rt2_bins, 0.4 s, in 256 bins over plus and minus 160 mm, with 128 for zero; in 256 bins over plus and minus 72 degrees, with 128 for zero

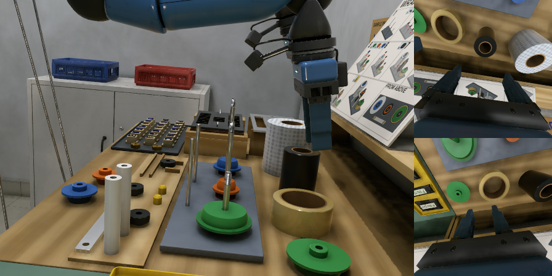R 671 -251 169, 21 0 -98, 0 100 0, 40. L 686 -66 221, 35 0 -94, 0 100 0, 93. Base. Camera 525 -860 303, -5 97 -24, 99 7 8

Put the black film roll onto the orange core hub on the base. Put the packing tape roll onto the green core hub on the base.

0 128 128 98 128 128 128 146 128 128 97 128 128 128 1 128 128 128
